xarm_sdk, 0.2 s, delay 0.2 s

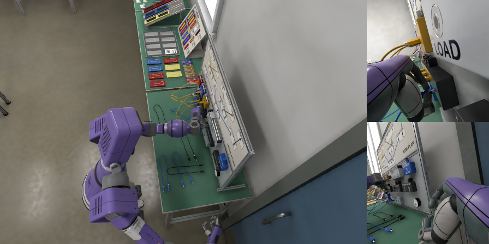R 475 -264 120, -10 86 -50, 80 37 47, 12, tips 18 28 106, 18 66 108, 6 43 74, -10 40 66. L 581 438 153, 40 44 -81, -1 -88 -48, 1, tips 17 -34 107, 19 -55 109, 6 -45 63, -11 -43 56. Base. Camera 167 -446 1576, 17 50 -85, 98 -19 8
right.set_servo_cartesian([474.6, -264.4, 120.1, 136.9, -46.7, 148.9])
right.set_gripper_position(105)
right.move_thumb(17.6, 28.0, 106.1)
right.move_index(17.7, 66.2, 107.8)
right.move_middle(6.5, 43.3, 73.8)
right.move_ring(-10.0, 39.9, 66.1)
left.set_servo_cartesian([581.0, 438.3, 152.8, -149.5, -20.3, -11.9])
left.set_gripper_position(4)
left.move_thumb(16.6, -34.3, 106.7)
left.move_index(18.7, -54.8, 108.8)
left.move_middle(6.1, -44.8, 63.2)
left.move_ring(-10.7, -43.3, 56.0)
base.move(0.0, 0.0, 0.0)

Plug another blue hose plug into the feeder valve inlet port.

right.set_servo_cartesian([475.0, -264.4, 119.6, 136.9, -46.7, 148.9])
right.set_gripper_position(106)
right.move_thumb(17.6, 27.9, 106.1)
right.move_middle(6.5, 43.2, 73.2)
right.move_ring(-10.0, 39.8, 65.5)
left.set_servo_cartesian([590.3, 438.6, 153.8, -148.7, -22.8, -12.1])
left.set_gripper_position(0)
left.move_thumb(21.6, -59.1, 90.2)
left.move_index(23.8, -32.8, 90.8)
left.move_middle(6.1, -44.6, 62.4)
left.move_ring(-10.3, -42.9, 56.4)
